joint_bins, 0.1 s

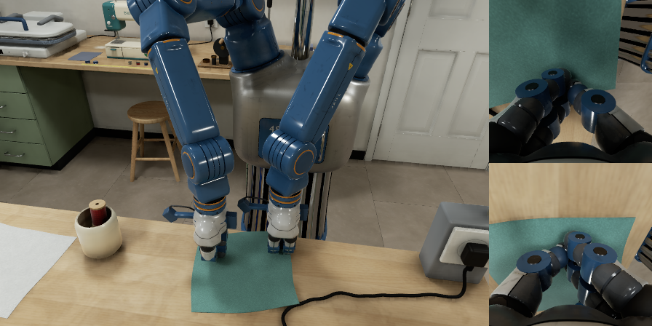R joints 13 71 16 81 -59 42 -141, 540 -141 22, 1 0 -100, -100 -3 -1, 0, tips 0 -7 115, 16 2 117, -17 2 117. L joints -16 74 -4 83 -31 32 46, 497 -5 24, 0 0 -100, -100 -6 0, 0, tips 0 3 115, 15 -8 119, -16 -7 119. Torso joints 331. Camera 1030 -7 569, -82 -12 -55, -15 99 1

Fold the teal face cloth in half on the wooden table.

128 126 126 133 128 125 134 1 128 128 128 128 128 128 128 128 128 127 127 128 131 126 126 127 0 128 128 128 128 128 128 128 128 128 128
